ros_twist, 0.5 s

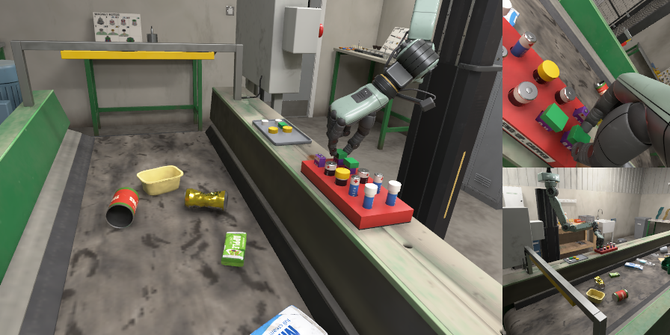R 520 321 268, 3 -28 -96, 100 0 3, 8, tips 20 37 148, 21 74 150, 8 54 76, -13 52 67. Base. Camera 997 1055 590, -29 -86 -41, -95 30 5

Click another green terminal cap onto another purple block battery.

twist: {linear: {x: 0.000, y: 0.000, z: 0.002}, angular: {x: 0.00, y: 0.00, z: 0.00}}
gripper: {position: 0.000}
thumb: {thumb_x: 0.000, thumb_y: -0.002, thumb_z: 0.001}
index: {index_x: 0.000, index_y: 0.002, index_z: 0.001}
middle: {middle_x: 0.000, middle_y: 0.000, middle_z: 0.000}
ring: {ring_x: 0.000, ring_y: 0.000, ring_z: 0.000}
cmd_vel: {linear: {x: 0.000, y: 0.000}, angular: {z: 0.000}}
